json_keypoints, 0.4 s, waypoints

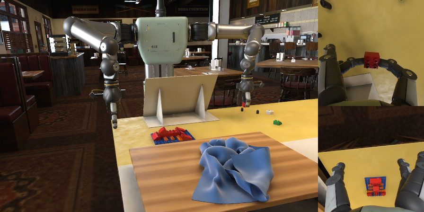R 549 -288 124, 0 0 -100, -100 -8 0, 126, tips 0 -76 145, 23 102 129, 0 73 147, -23 102 129. L 342 430 85, 0 0 -100, 97 -22 0, 26, tips 0 23 128, 23 -87 141, 0 -20 130, -23 -78 145. Base. Camera 1564 -204 450, -96 11 -26, 12 99 -3
{"right": {"points": [549.2, -287.7, 243.8, 622.0, -281.7, 123.8, 476.4, -293.9, 123.8], "thumb": [0.0, -75.6, 144.6], "index": [23.0, 102.3, 129.1], "middle": [0.0, 73.4, 146.9], "ring": [-23.0, 102.3, 128.8]}, "left": {"points": [342.1, 429.4, 205.3, 364.4, 424.7, 85.3, 319.8, 435.0, 85.3], "thumb": [0.0, 23.3, 128.1], "index": [23.0, -87.4, 141.0], "middle": [0.0, -20.2, 129.5], "ring": [-23.0, -78.0, 145.1]}, "base": [0.0, 0.0, 0.000]}

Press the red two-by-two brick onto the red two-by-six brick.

{"right": {"points": [549.1, -287.7, 242.8, 621.9, -281.7, 122.8, 476.3, -294.0, 122.8], "thumb": [0.0, -75.0, 144.9], "index": [23.0, 102.4, 129.0], "middle": [0.0, 73.5, 146.8], "ring": [-23.0, 102.4, 128.7]}, "left": {"points": [417.2, 336.8, 208.6, 432.4, 334.9, 88.5, 401.4, 339.3, 88.6], "thumb": [0.0, 14.3, 124.2], "index": [23.0, -87.3, 141.1], "middle": [0.0, -5.9, 123.1], "ring": [-23.0, -77.8, 145.2]}, "base": [0.1, 0.1, 0.000]}
